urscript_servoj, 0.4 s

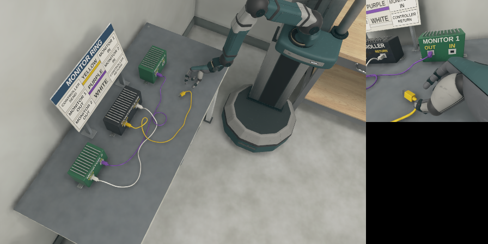R joints 54 58 115 -52 63, 434 -452 51, 75 -12 -65, -16 -99 0, 16, tips 15 25 125, 15 68 125, 7 43 74. Torso joints 713. Base. Camera 1341 -137 1454, -43 -16 -89, -41 91 3
servoj([0.9427, 1.0148, 2.0076, -0.9034, 1.0998])
rq_move(214)
set_thumb([0.015, 0.025, 0.125])
set_index([0.015, 0.068, 0.125])
set_middle([0.007, 0.043, 0.074])
set_torso([0.713])
set_base([0.000, 0.000, 0.0000])

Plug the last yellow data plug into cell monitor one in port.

servoj([0.9492, 1.0390, 2.0075, -0.9342, 1.1050])
set_thumb([0.015, 0.026, 0.125])
set_middle([0.007, 0.043, 0.073])
set_base([0.000, 0.000, 0.0001])
